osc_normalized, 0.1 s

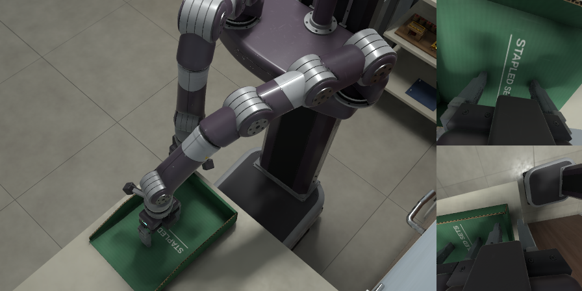R 401 -62 921, 2 0 -100, -100 8 -2, 35. L 567 -7 875, 0 0 -100, 100 -3 0, 94. Base. Camera 964 441 2192, -44 -32 -84, -65 76 5

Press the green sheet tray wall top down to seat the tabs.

[0.001, 0.008, 0.034, 0.000, 0.000, 0.000, 0.25, 0.000, 0.000, 0.000, 0.000, 0.000, 0.000, -1.00, 0.000, 0.000, 0.000]
